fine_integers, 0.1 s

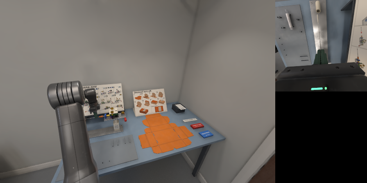R 634 -184 186, 0 0 -100, 91 -41 0, 1. Camera -96 -59 707, 71 -58 -40, -63 -78 0
63354,-18390,18598,26384,17044,34,93

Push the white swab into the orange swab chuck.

63135,-18808,18610,26373,17034,38,32
